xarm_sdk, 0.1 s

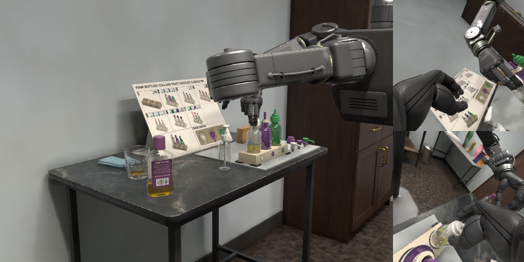R 439 8 151, 0 -2 -100, -34 94 -2, 28, tips 13 20 104, 20 60 106, 6 61 105, -8 35 50, -18 33 46. L 474 138 223, 48 -43 -77, -57 51 -64, 14, tips 13 -26 105, 17 -53 105, 4 -53 106, -11 -53 102, -23 -55 92. Base. Camera -310 1153 397, 65 -73 -20, -75 -66 -1
right.set_servo_cartesian([438.8, 7.6, 151.2, -179.1, -0.5, -160.0])
right.set_gripper_position(298)
right.move_thumb(12.5, 19.6, 104.4)
right.move_index(20.0, 59.8, 105.9)
right.move_middle(5.7, 61.1, 105.4)
right.move_ring(-8.0, 34.8, 50.3)
right.move_little(-17.7, 33.5, 45.8)
left.set_servo_cartesian([474.0, 137.8, 222.9, -140.1, 0.2, -131.9])
left.set_gripper_position(152)
left.move_thumb(12.7, -25.7, 104.9)
left.move_index(17.5, -52.6, 105.1)
left.move_middle(3.6, -52.9, 105.5)
left.move_ring(-10.9, -52.6, 101.7)
left.move_little(-23.2, -54.7, 91.7)
base.move(0.0, 0.0, 0.0)

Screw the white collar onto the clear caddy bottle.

right.set_servo_cartesian([443.1, 6.0, 149.6, -179.1, -0.6, -159.9])
right.set_gripper_position(143)
right.move_thumb(13.6, 22.6, 104.5)
right.move_index(19.8, 58.3, 105.7)
right.move_middle(5.6, 58.6, 105.0)
right.move_ring(-8.0, 33.8, 52.3)
right.move_little(-18.2, 33.0, 47.1)
left.move_thumb(12.6, -25.8, 104.9)
left.move_index(17.5, -52.5, 105.1)
left.move_middle(3.6, -53.0, 105.6)
left.move_little(-23.3, -55.1, 91.7)
base.move(0.0, -0.1, 0.0)
